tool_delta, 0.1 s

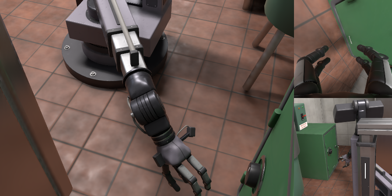R 115 782 368, 46 73 -50, 50 -68 -53, 72, tips 18 -44 147, 18 44 147, -18 44 147, -18 -44 147. Camera 950, 0 75 66, 100 0 0

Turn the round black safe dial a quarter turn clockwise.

R505518496491509511501t500499500i500500500m500500500r500500500
